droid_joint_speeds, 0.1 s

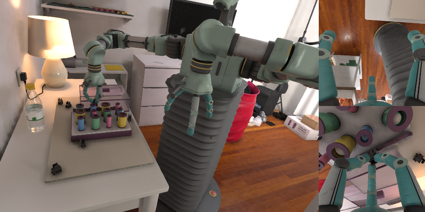R joints 74 77 -79 114 -129 105 -84, 393 -424 114, 0 0 -100, -4 -100 0, 13, tips 0 -13 146, 12 7 146, -14 8 146. L joints 106 28 -90 108 -112 113 -47, 443 93 268, 0 0 -100, 0 -100 0, 142, tips 0 82 147, 71 -41 147, -71 -41 147. Torso joints 330. Base. Camera 950 280 553, -77 -46 -45, -56 81 14

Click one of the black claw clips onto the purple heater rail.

[0.00, 0.00, 0.00, 0.00, 0.00, 0.00, 0.00, 1.00, 0.000, 0.000, 0.000, 0.000, 0.000, 0.000, 0.000, 0.000, 0.000, 0.00, 0.00, 0.00, 0.00, 0.00, 0.00, 0.00, 0.00, 0.000, 0.000, 0.000, 0.000, 0.000, 0.000, 0.000, 0.000, 0.000, 0.000, 0.000, 0.000, 0.00]
